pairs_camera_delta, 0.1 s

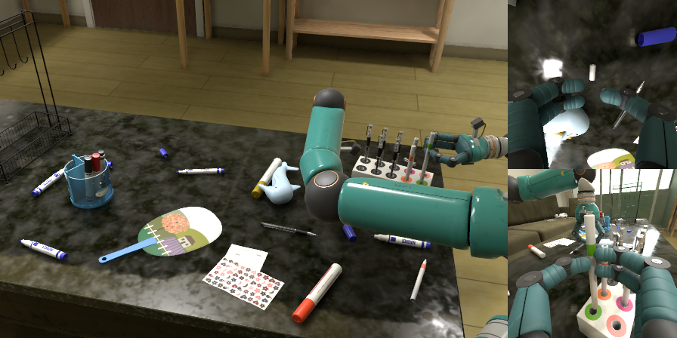R 429 -44 1265, -99 7 -11, -13 -57 81, 3, tips 0 -10 129, 12 10 130, -12 10 130. L 168 50 1266, 0 83 56, -3 56 -83, 18, tips 0 18 129, 12 -17 131, -12 -17 131. Base. Camera 1277, 0 -82 -57

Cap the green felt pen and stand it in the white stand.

R: position x=+1 y=+1 z=+0 rotation rx=+0.0 ry=+0.1 rz=-0.1 grip=-3 thumb thumb_x=+0 thumb_y=+15 thumb_z=-11 index index_x=+0 index_y=-14 index_z=-9 middle middle_x=+0 middle_y=-12 middle_z=-7 | L: position x=+0 y=+0 z=+0 rotation rx=+0.0 ry=+0.0 rz=-0.1 grip=-1 thumb thumb_x=+0 thumb_y=+1 thumb_z=+0 index index_x=+0 index_y=-1 index_z=+0 middle middle_x=+0 middle_y=+0 middle_z=+0 | base forward=+0 left=+0 turn_left=+0.0
